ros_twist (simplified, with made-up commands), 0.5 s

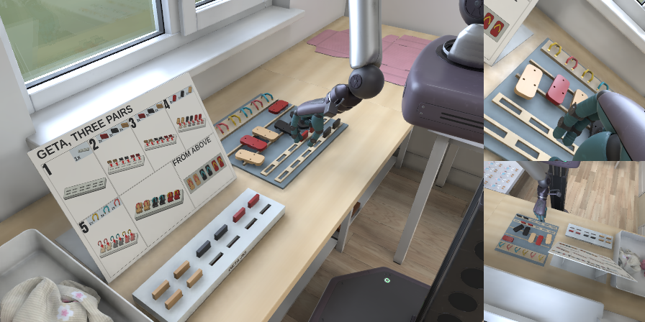R 379 -1 89, 6 0 -100, 99 -9 6, 20, tips 15 29 124, 24 64 126, 7 64 126, -10 40 66, -21 39 60. Base. Camera 58 839 703, 41 -67 -61, -85 -52 0

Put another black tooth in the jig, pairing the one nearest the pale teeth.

twist: {linear: {x: -0.005, y: -0.227, z: -0.005}, angular: {x: 0.00, y: 0.01, z: -0.02}}
gripper: {position: 0.020}
thumb: {thumb_x: 0.000, thumb_y: 0.000, thumb_z: 0.000}
index: {index_x: 0.000, index_y: 0.000, index_z: 0.000}
middle: {middle_x: 0.000, middle_y: 0.000, middle_z: 0.000}
ring: {ring_x: 0.000, ring_y: 0.000, ring_z: 0.000}
little: {little_x: 0.000, little_y: 0.000, little_z: 0.000}
cmd_vel: {linear: {x: 0.000, y: 0.000}, angular: {z: 0.000}}
